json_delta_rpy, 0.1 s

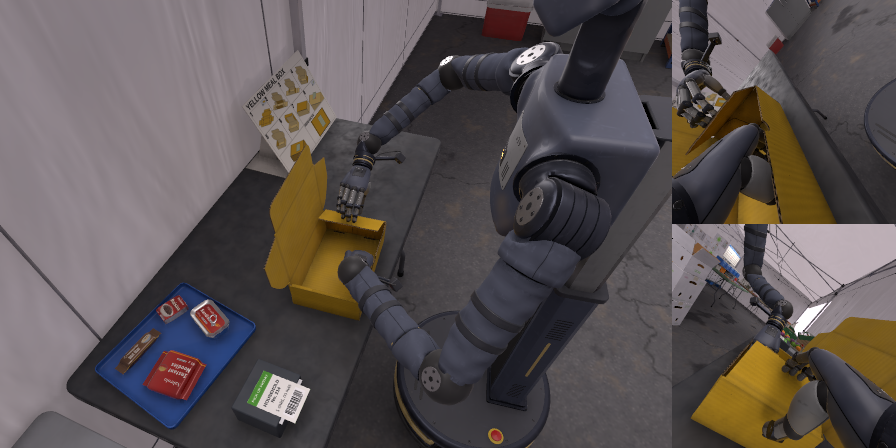R 452 -110 866, 3 52 -85, 4 85 52, 77, tips 15 1 125, 21 91 126, 4 94 125, -13 92 121, -28 94 107. L 406 51 778, 15 -6 -99, 6 100 -5, 16, tips 15 -31 124, 21 -62 125, 4 -62 126, -13 -63 121, -28 -65 109. Base. Camera 272 733 1759, 19 -65 -73, -97 -25 -3

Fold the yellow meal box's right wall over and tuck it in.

{"right": {"position": {"x": 0.2, "y": 2.9, "z": -2.8}, "grip": 0.73, "thumb": {"thumb_x": 0.0, "thumb_y": 4.0, "thumb_z": 0.0}, "index": {"index_x": 0.0, "index_y": -1.3, "index_z": -0.1}, "middle": {"middle_x": 0.0, "middle_y": 1.9, "middle_z": -0.1}, "little": {"little_x": -0.1, "little_y": -1.4, "little_z": 0.5}}, "left": {"position": {"x": 1.0, "y": 0.3, "z": 0.4}, "rotation": {"roll": -0.1, "pitch": -0.5, "yaw": 0.1}, "grip": 0.21}}
